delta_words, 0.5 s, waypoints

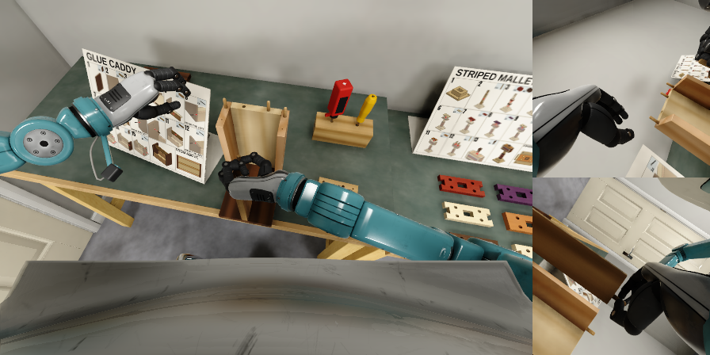R -60 396 257, -36 22 91, -93 5 -37, 0, tips 18 36 106, 19 54 108, 7 45 64. L -176 337 360, 42 65 64, -62 71 -33, 21, tips 15 -29 124, 21 -65 126, 4 -65 126. Base. Head 0 62. Camera 1478, 0 88 47, 100 0 0

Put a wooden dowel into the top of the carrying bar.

R down 3 away 1 tipaway 1 tipleft 1 open 1t499504499i501497498m500499501 L right 0 tipaway 0 open 1t500500500i500500500m500500500 B500500500
